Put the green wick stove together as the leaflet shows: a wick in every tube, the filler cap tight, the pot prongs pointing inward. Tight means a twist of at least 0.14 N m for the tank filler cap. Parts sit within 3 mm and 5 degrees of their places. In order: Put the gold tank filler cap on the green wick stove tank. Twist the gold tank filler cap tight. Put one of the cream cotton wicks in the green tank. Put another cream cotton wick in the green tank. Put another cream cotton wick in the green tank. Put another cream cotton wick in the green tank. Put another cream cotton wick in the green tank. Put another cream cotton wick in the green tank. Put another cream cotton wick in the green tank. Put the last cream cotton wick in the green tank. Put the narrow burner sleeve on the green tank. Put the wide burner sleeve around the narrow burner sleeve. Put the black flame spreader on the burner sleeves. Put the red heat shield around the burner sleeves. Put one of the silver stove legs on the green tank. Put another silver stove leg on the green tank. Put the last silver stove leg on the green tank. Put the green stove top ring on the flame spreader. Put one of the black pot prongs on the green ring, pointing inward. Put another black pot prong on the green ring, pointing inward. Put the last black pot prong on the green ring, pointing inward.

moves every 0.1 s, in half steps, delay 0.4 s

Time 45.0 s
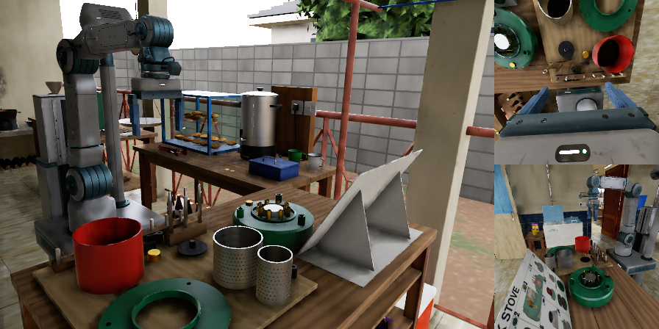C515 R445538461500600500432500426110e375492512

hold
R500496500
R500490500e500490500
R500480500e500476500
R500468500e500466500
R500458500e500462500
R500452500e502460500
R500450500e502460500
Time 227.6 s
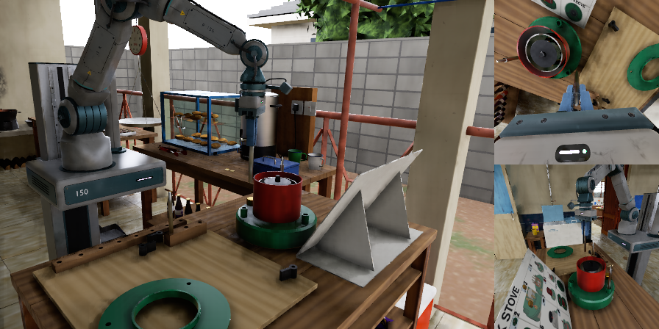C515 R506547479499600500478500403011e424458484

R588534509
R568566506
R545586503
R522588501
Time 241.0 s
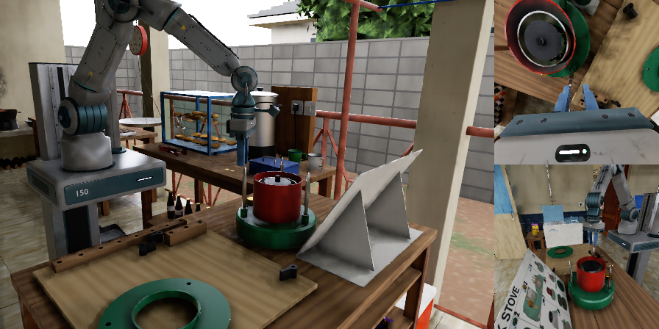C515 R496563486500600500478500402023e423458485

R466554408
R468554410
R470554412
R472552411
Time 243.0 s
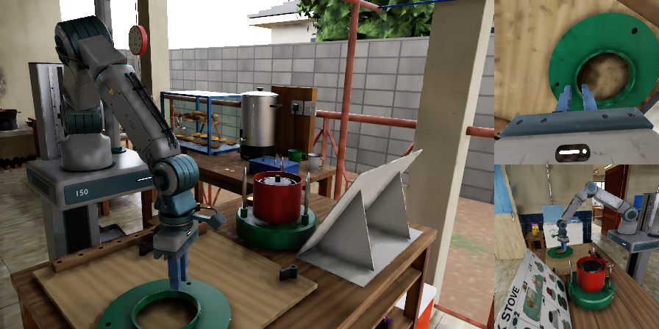C515 R468607405500600500478500402020e415487440

R502514502
R503528504
R503530504
R502522500
R500512500
R500504500
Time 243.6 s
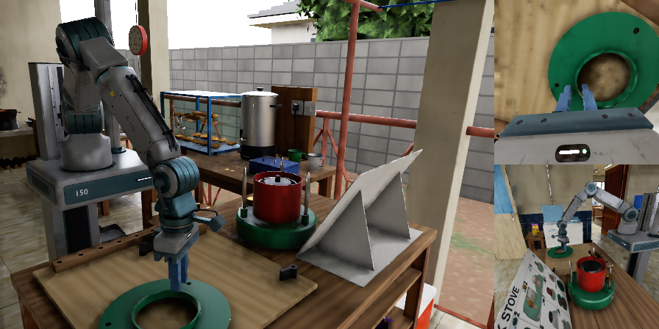C515 R468609405500600500478500403020e415488440

hold
R500500500500500500480
hold
hold
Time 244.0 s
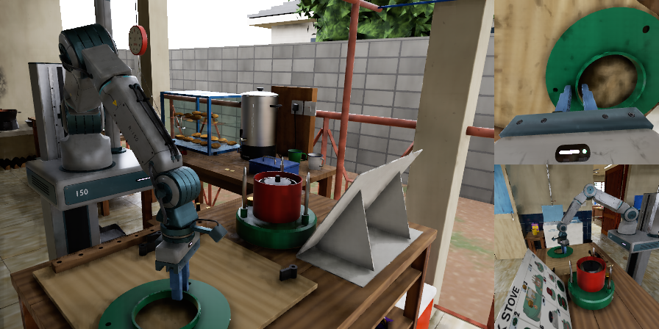C515 R469613405500600500478500403020e417491439

hold
R500496500
R500476500
R500454500
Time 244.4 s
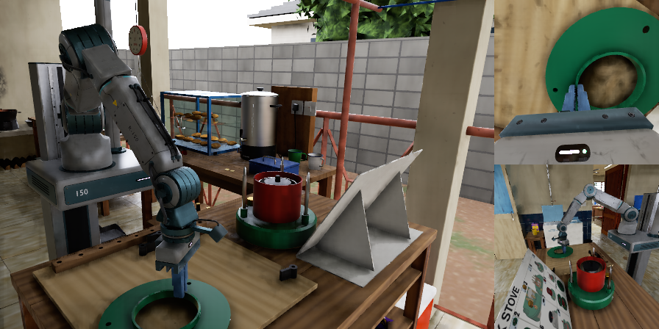C515 R469613405500600500478500402004e417491439

R500444500
R500448500e483472509
R500468500
hold
hold
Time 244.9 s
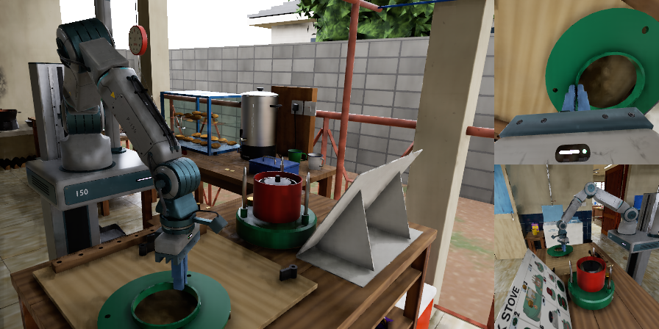C515 R469607406500600501478501403004e415489440

R500498498498500500500
R500496502
R506484515
R515468532
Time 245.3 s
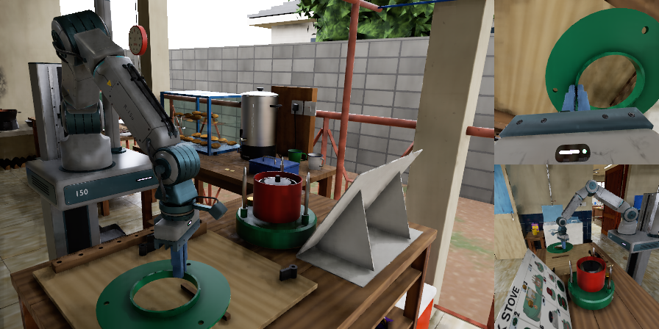C515 R469601406500600501478501403004e413485441

R526454553
R535446569
R542444578498498500500
R543446582
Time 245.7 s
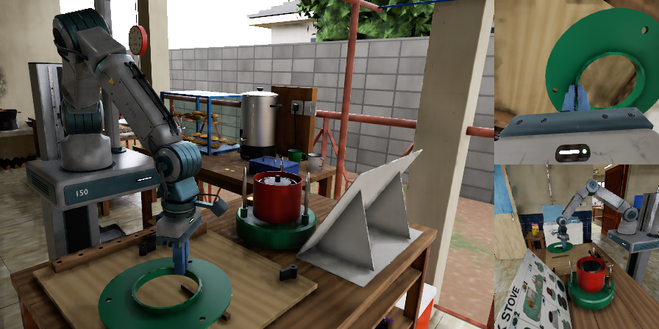C515 R470599408500600500478500403004e413484442

R543450584
R543450582
R543452582
R541452585
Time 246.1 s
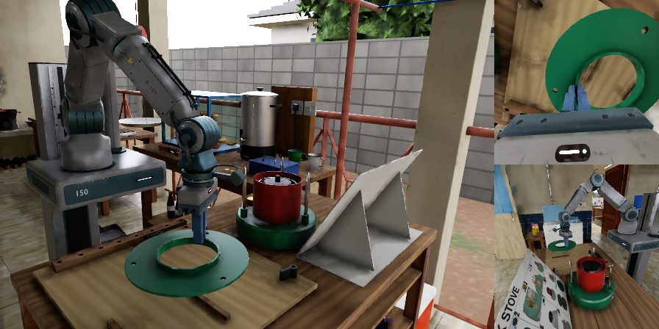C515 R478588423500600500478500402004e416475451

R542452587
R543452584500498500500
R543452582
R543450580e513490534
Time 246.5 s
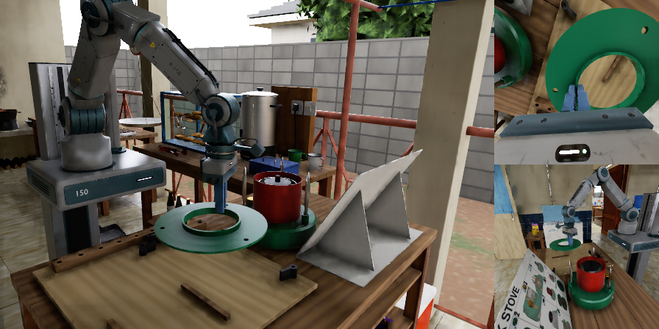C515 R488578441500600500478500402004e419468462

R543450584
R543450584498498500500
R543452584
R543452584
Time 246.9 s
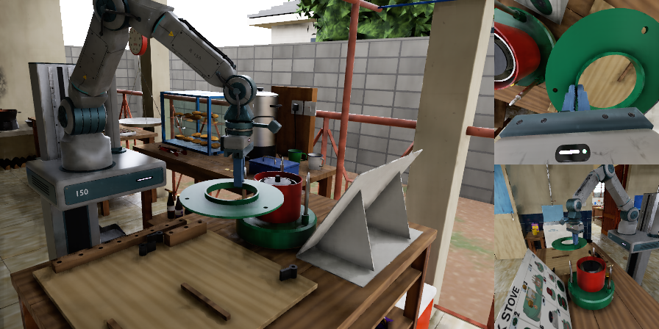C515 R497568459500600500479500402004e423464471

R543454584
R544456586
R544466588
R546478590500498500500
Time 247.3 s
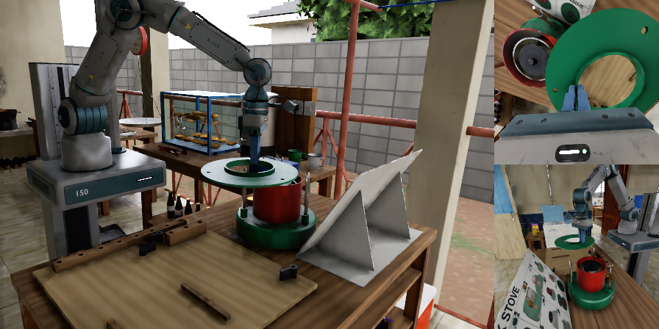C515 R507558478500600500479500402004e426462479

R544506586
R541532581
R534548566
R526550549
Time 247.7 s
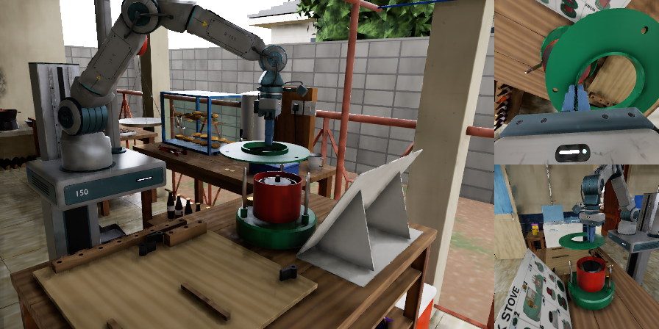C515 R517549496500600500480500402004e432464488

R514538526
R503520508
R498506498
R498500498
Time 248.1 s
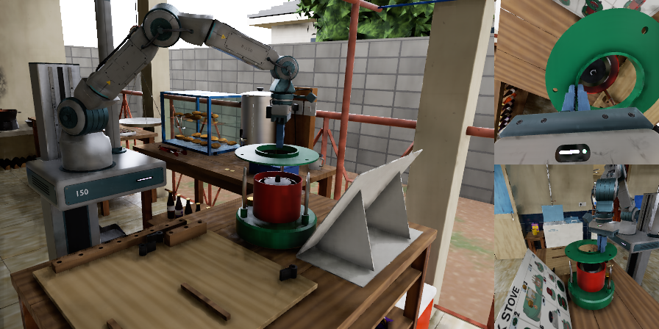C515 R525557513499600500480500402004e442471495

hold
R500498500
hold
hold
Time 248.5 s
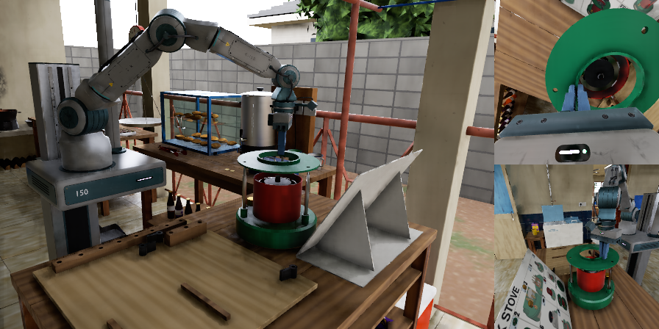C515 R527561515500600500480500402004e446474497

R500508498496498501500
R499520496494498501500
R500526498496498501500
R500524498
R500514498
hold
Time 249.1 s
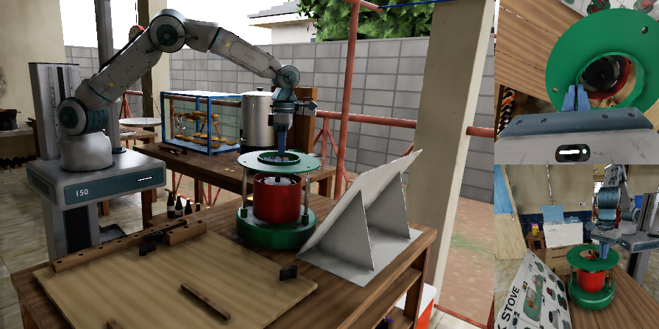C515 R527562514500600499481499402004e446474497

R498498500
hold
hold
hold
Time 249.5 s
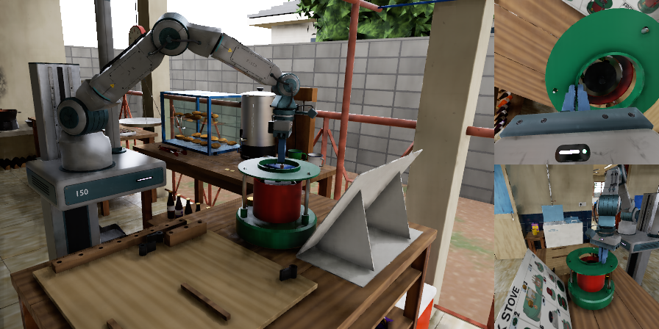C515 R527567514499600498482498402004e447476497

R500512498
R500522498
R500518500
R498506500500500500514
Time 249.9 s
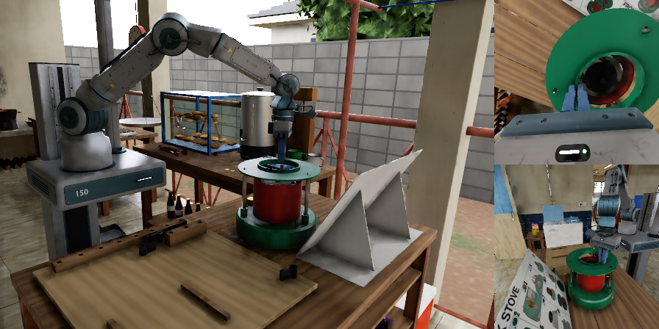C515 R527568514499600498482498402004e447476497

R498502500500500500506
hold
hold
hold
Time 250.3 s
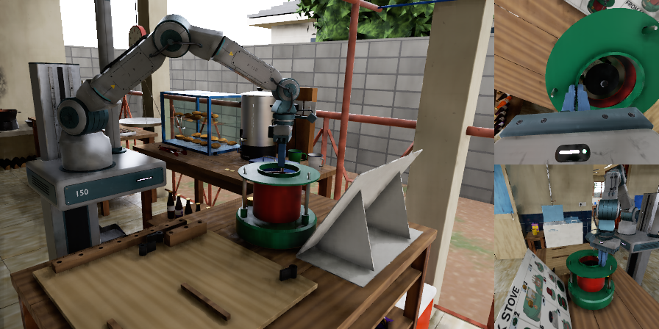C515 R527571514499600498482498402004e448477497

hold
R500482498e495494493
R495460495e487484492
R475442482500504500500e466462489
R448436467500510500500e445442484
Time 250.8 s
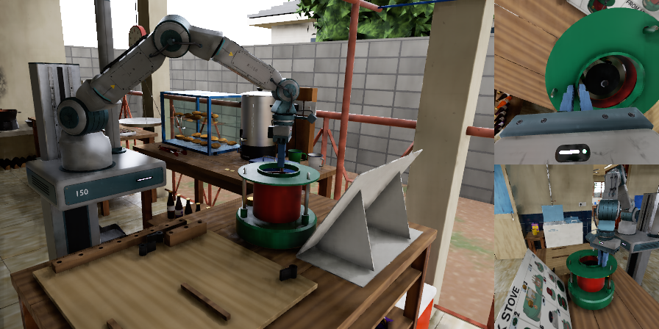C515 R527571514499600498482498402010e448477497

R428448452500514500500
R416468444500514500540
R412494441500514500540
R412510441500514500538
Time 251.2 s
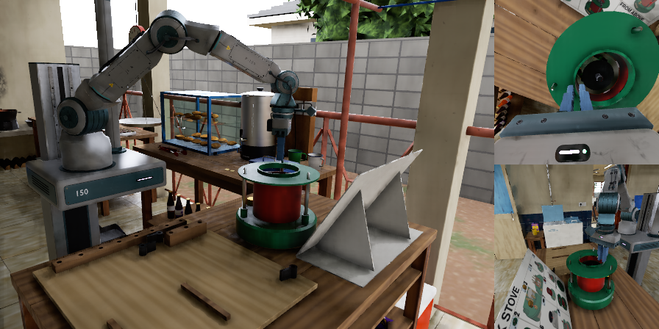C515 R525564513499600498480498402010e445473496

R412522441502514502500
R412528443502514502500
R412532443500514502500
R412532443500514500500
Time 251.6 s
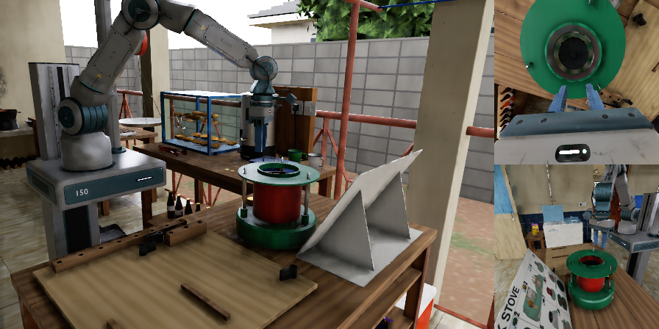C515 R508557501500600498470498405050e429460492

R414532442500514500500
R414532440500514500500
R414536442500514500500
R416542444500512502500
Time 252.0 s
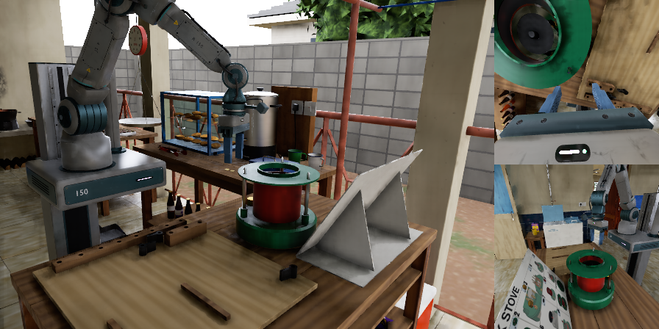C515 R488562489500600499460499408060e417453489

R421550445500514502500
R425560447500514500500
R430566450500514500500
R434570454500514500500
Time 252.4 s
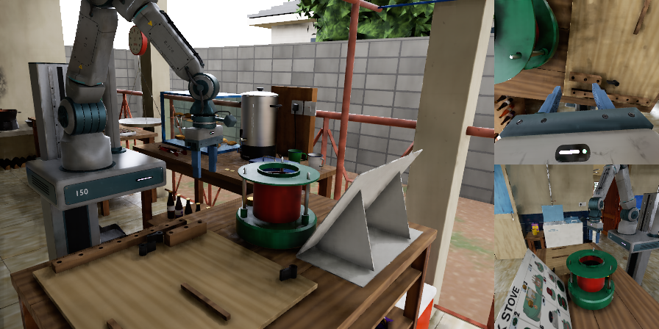C515 R469570477500600499451499413060e408449487

R437576457500514500500
R439578459500514500500
R446570464500512500500
R455556471500508500500
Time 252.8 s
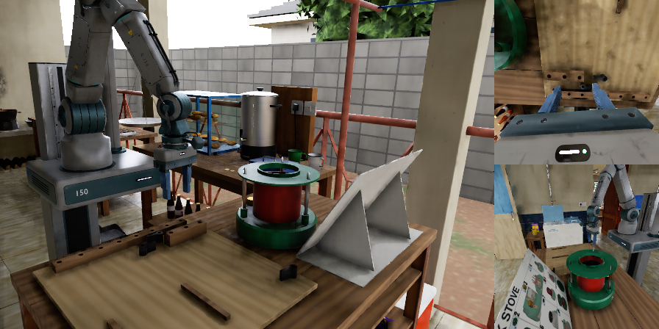C515 R453583466500600500442500418060e407451481

R475536484
R493520493
hold
hold
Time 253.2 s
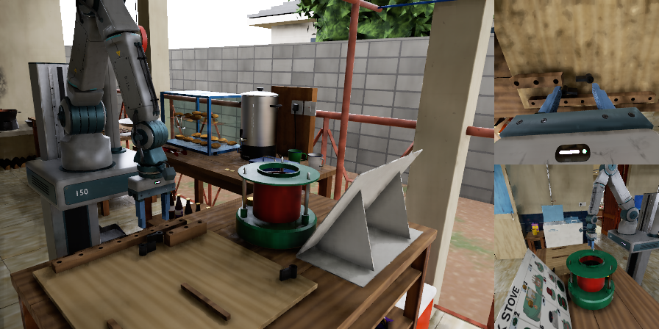C515 R439599457500600500434500425060e412458470

hold
hold
R500500500
hold
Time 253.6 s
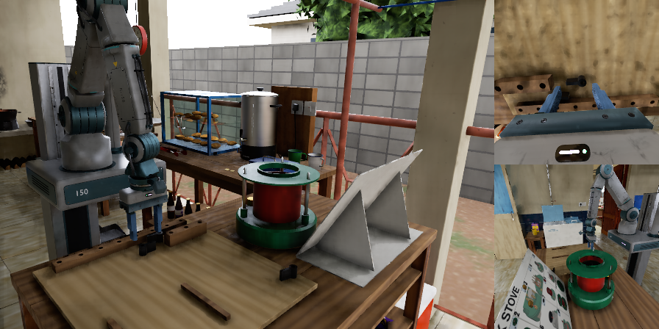C515 R436605455500600500433500426060e414461466

hold
R500522502500504500500
R500542502
R502542500500502500500
R500530498
R498514500
